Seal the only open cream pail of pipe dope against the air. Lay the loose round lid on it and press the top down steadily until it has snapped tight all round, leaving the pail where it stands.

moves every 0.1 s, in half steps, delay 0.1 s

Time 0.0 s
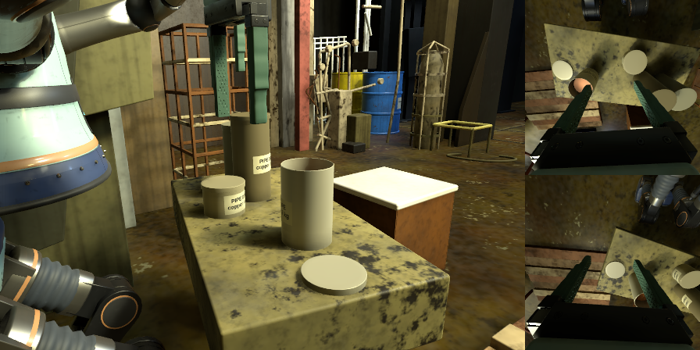C516 R491516360500600500448500585080e468484298 L482501450500600500448500585080e428465490

hold
R500504500500498500500 L498504496500496500500
R500512500500492500500 L498510492498492501500e498496501
R501524502502484499500 L498518483499484503500
R503538501501478497500 L497526475497474504500
R505552502503468496500 L495538467495462504500
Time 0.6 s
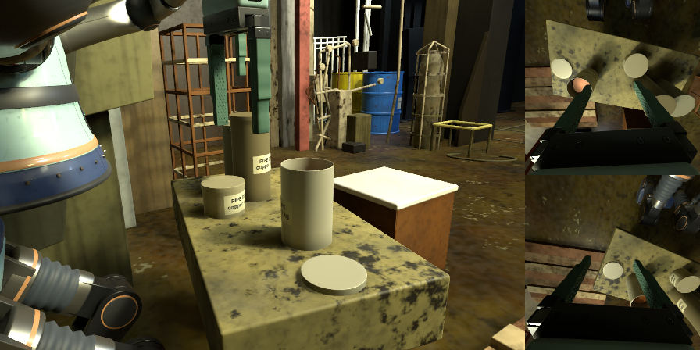C516 R492521360501600501439500579080e468489298 L482505446498600499438500578080e429465489

R509564505503460496500e489560501 L494548461495452504500
R514570506503456496500 L496554455494448505500
R521572512503454496500 L495558453494446505500
R530568516504454498500 L496558455493446504500
R537564520505454497500 L495560453492446502500
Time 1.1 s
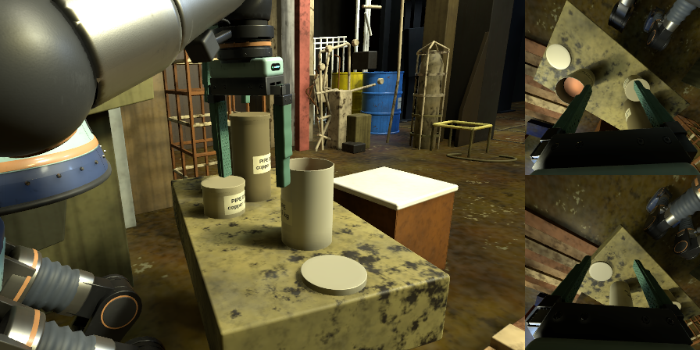C516 R496539362502600504412499548080e465501299 L480520435496600492409499541080e431473488

R542556522505454497500 L496560455492446502500
R546550522505456497500e519474506 L499558456492448502500
R552544519505458497500e524514522 L500558460491450500500
R556540524505456497500 L501562462491448500500
R561536528505456497500 L502564463491446500500
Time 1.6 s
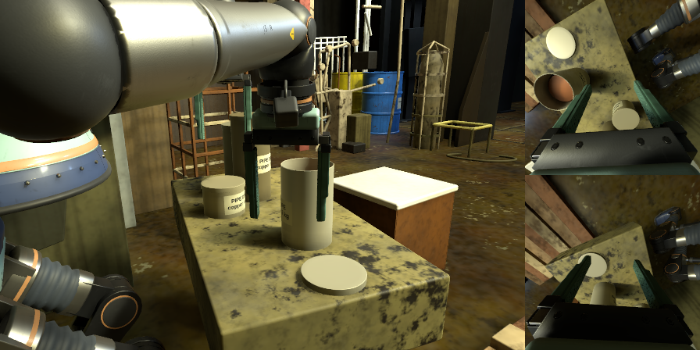C516 R509553368500600509400499508080e470503303 L480536423501599484400500492080e433482487

R562532527506454499500 L499566462492446497500
R562528527504454500500 L500564464492446497500
R561530530504454500500 L502568468492444497500
R560532531504454500500 L505568473493446495500
R560532526504454500500 L501568475493446495500
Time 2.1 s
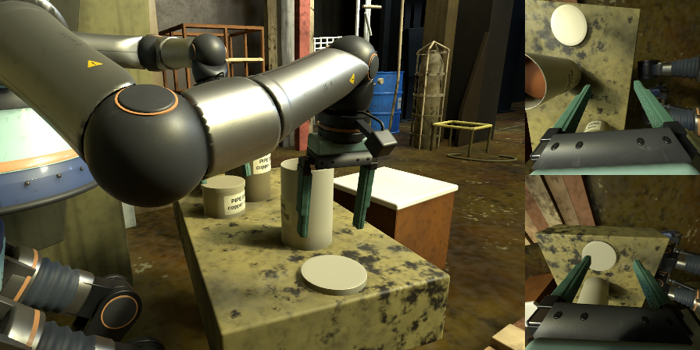C516 R528563376493599513408499461080e480516319 L480557413515597480420500440080e433491485

R559536525504454500500 L501570479493446495500
R554544525504454500500 L504572485495446494500
R546550522504456500500 L503570488495446494500
R537558516504456500500 L504566489495446494500
R524560508504458500500 L504562494496450493500
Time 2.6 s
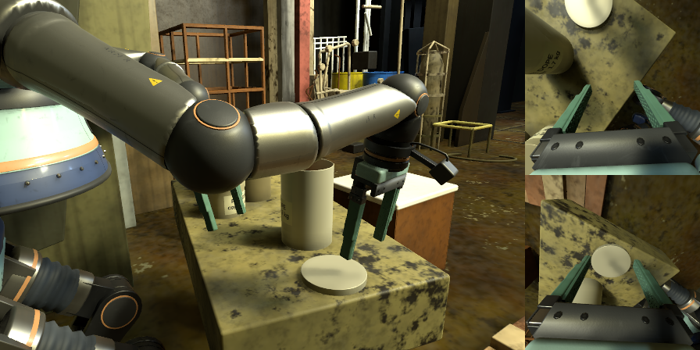C516 R539574382486598513430499429080e487519336 L481574410527595485455499411080e433501480

R514558506503464501500 L503556496499456494500
R508546503503476501500 L503546501500470496500
R505536502500488500500 L501536502499486498500
R504524498 L501524502499496498500
hold
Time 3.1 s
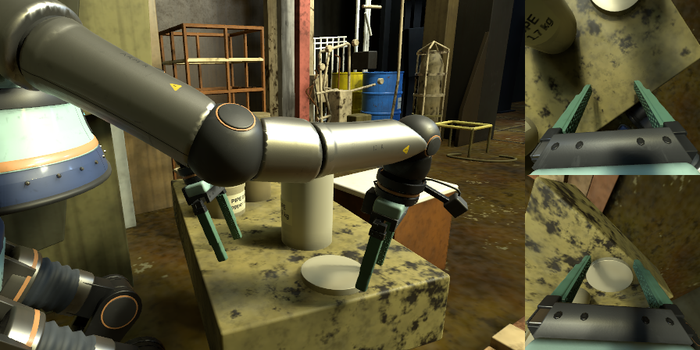C516 R542586383482598511445499416080e489520344 L481586409533594492477500403080e432509476

hold
hold
R500502500 L500502500
R499506503 L501508502
R497510504 L503512501
R497510504 L504512498
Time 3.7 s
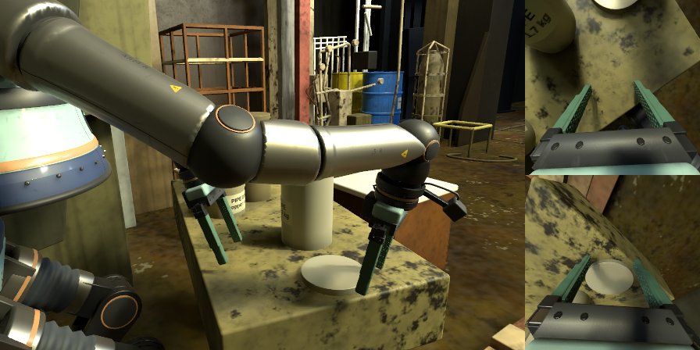C516 R541587383483598511445500417080e488521344 L482587409534594492477500403080e432510476

R498510505 L504510498
R500510504 L502510499
R501510502 L500510500
R500510500 L498510501
R500512500 L499512503
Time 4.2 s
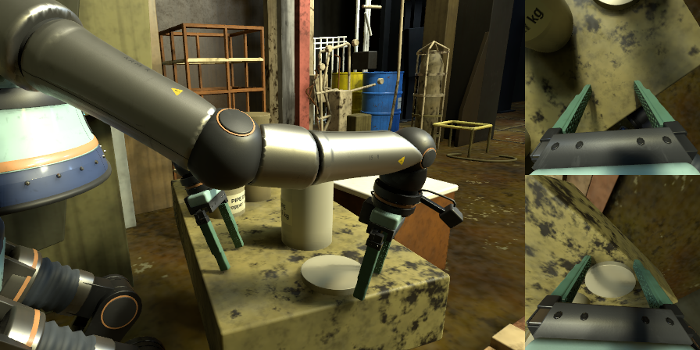C516 R541590384483598511445500417080e488522346 L482590409533594492476500403080e432511475

R500512500 L501512502
R500500500 L500500500
hold
hold
hold
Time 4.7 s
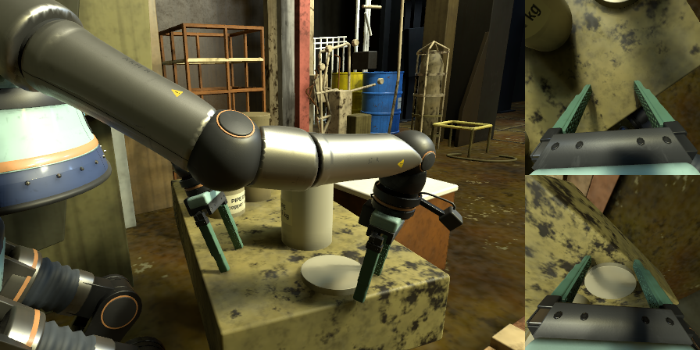C516 R541590384483598511445500417080e488522345 L482590409533594492476500403080e432512475

hold
hold
R487500509 L503500501
R470502517 L504502500
R459502520
R451504522 L504500498
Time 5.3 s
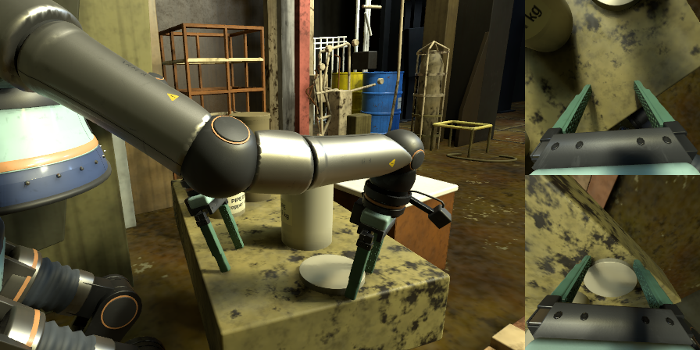C516 R536590387483598511445500417080e486524342 L482590409533594492477500403080e432512475

R450502520501500502500 L505500497
R450502520 L505500497
R450502520 L504500498
R445502520
R447502519 L502502499
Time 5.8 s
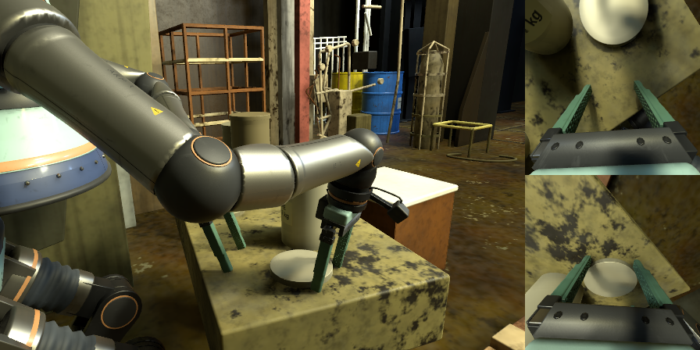C516 R522590392483598511445500417080e481528336 L484590409534594492476500403080e432512474

R447502519 L504502500
R452500519
R452498519 L504500500
R460500518 L503502501
R467504514 L504504498
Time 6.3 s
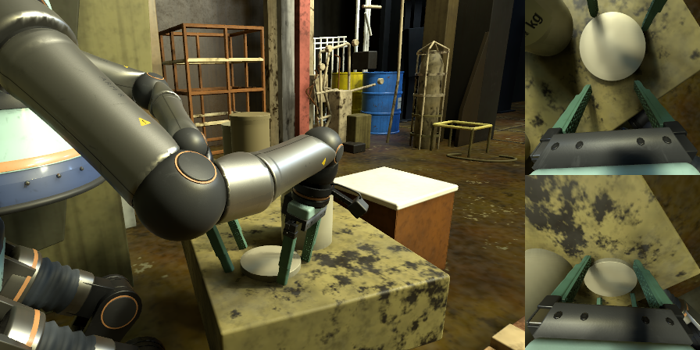C516 R509590397483598511445500417080e478530333 L484590409533594492476500403080e432512473

R473502513 L511504495
R477502511 L520504490
R477504507 L521504492
R478504509 L520504495
hold
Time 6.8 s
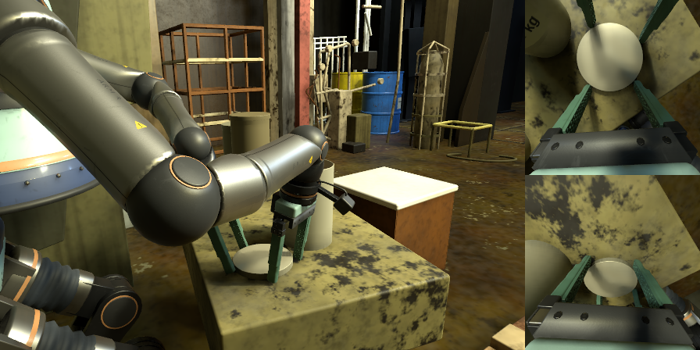C516 R507590398486598510443501418080e477531332 L485590408531595492476500403080e432511472

hold
R478500511 L520498495
R478494511 L518492496
R478482511 L518480496
R478472511 L518466496
R478460511 L519454497
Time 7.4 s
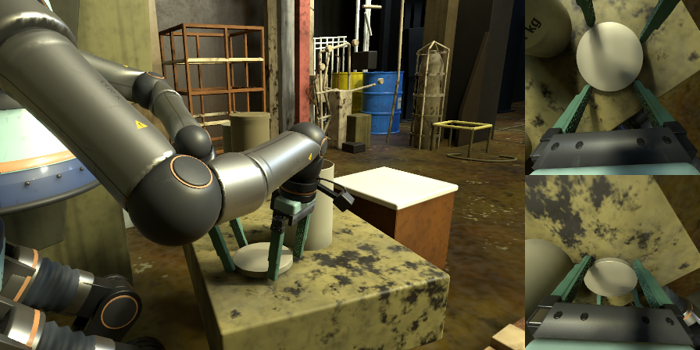C516 R507587398487599510444501417080e477530332 L485588408531595492477499403080e433510472

R478450511 L519442497
R479442512 L521430497
R481436511 L522422494
R479430512 L521418492
R477426511e523464498 L518416491
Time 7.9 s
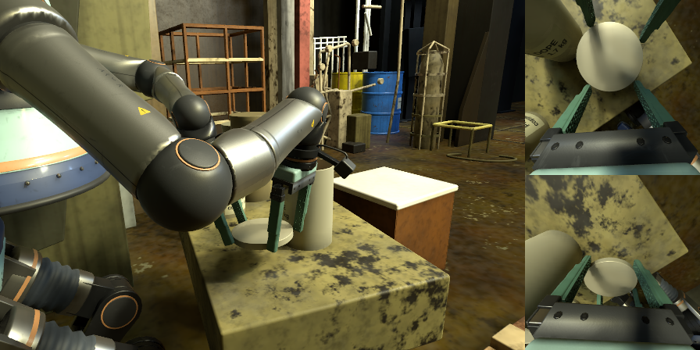C516 R507572399487599510444501417080e481525332 L485572408530595493477500403080e435501475

R476426510e530448492 L519416493
R478428511e528446493 L521418492
R478430511e525448497 L522422494
R479436512e521450498 L524432495
R483448520e520462508 L529442499
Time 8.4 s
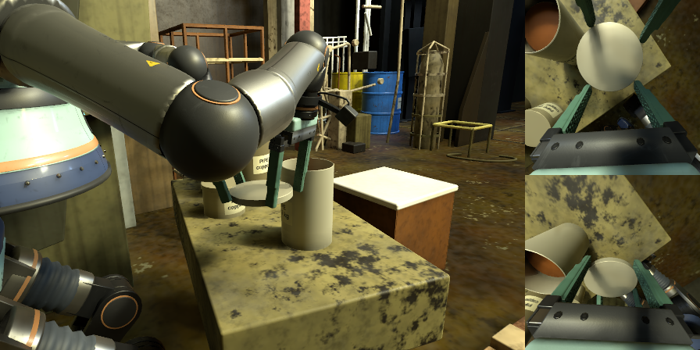C516 R507552398487599510443501418080e488510329 L485552408530595493477500403080e436491476

R492458529e520472522 L535452507
R502470541e521482539 L547462519
R514476551e524480548 L560470531
R523486560e525482559 L567480541
R529490568 L571486550
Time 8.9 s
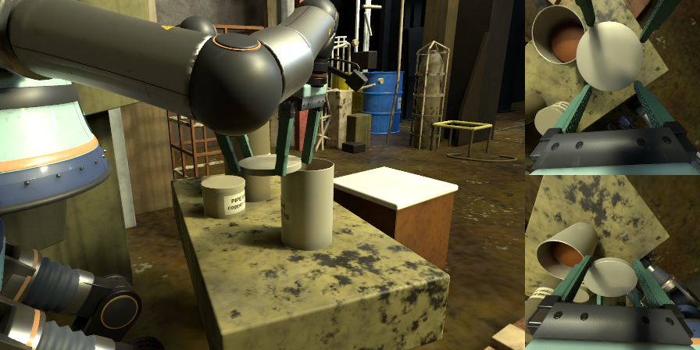C516 R514542405487599510443500418080e494503339 L492543415529595493477500403080e436487479

R529498568 L571494550
R529506564 L569500546
R525510559 L565504542
R519512553 L558504536
R511510546 L549504527
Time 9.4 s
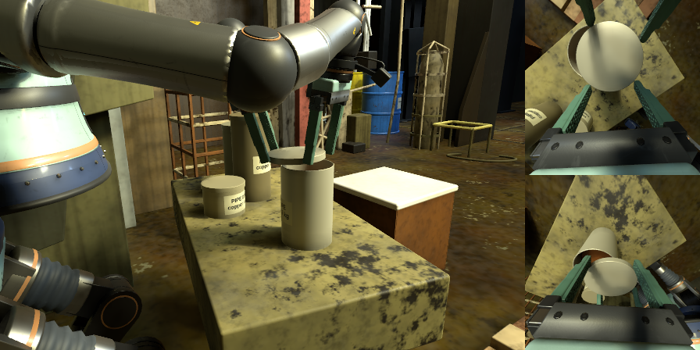C516 R527543418486598510443500418080e498501356 L505544428529595492476500403080e435488481

R504510536 L542502517
R497506526 L533500508
R491504522 L526496503
hold
L518494496
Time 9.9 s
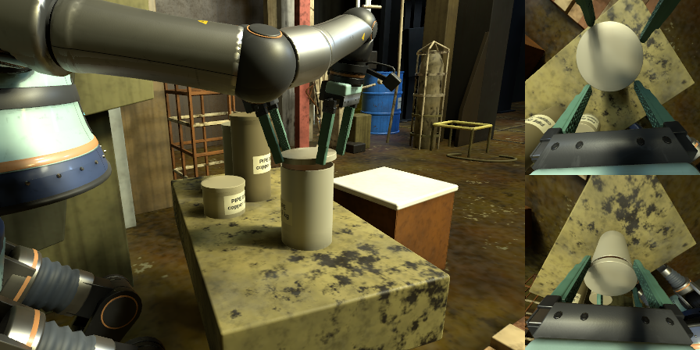C516 R532544423486598510443500418080e498500362 L509545433530595493476500403080e435489481

R481502511
hold
R481504511
R478508511505496511500 L516498492500500496500
R475514508506496513500 L513502491502500499500
R476512510 L513502491
